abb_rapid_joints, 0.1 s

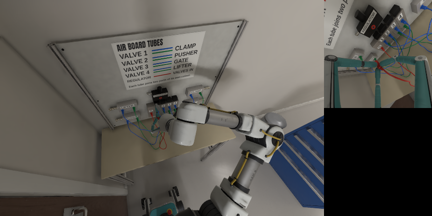R joints 140 50 -85 116 -91 84 57, 567 -97 303, 71 16 -68, -67 -15 -73, 10, tips 0 -9 167, 11 6 167, -11 5 167. Torso joints 203. Base. Head -16 53. Camera 219 -28 864, 57 -17 -80, -28 -96 0
MoveAbsJ [140.5,49.9,-85.0,116.2,-90.7,83.6,57.2], vmax, fine, tool0;
g_MoveTo 9.8;
Set_thumb [0.0,-9.2,166.6];
Set_index [11.5,5.8,166.6];
Set_middle [-10.6,5.4,166.9];
Set_torso [203.0];
Set_base [0.0,0.0,0.0];
Set_head [-16.5,53.3];

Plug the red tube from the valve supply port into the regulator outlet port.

MoveAbsJ [140.1,51.0,-89.1,113.7,-97.1,84.4,60.4], vmax, fine, tool0;
g_MoveTo 0.0;
Set_thumb [0.0,-8.5,166.1];
Set_index [-1.3,4.4,159.6];
Set_middle [2.2,4.4,159.9];
Set_base [0.0,-0.1,0.0];
Set_head [-16.5,53.4];
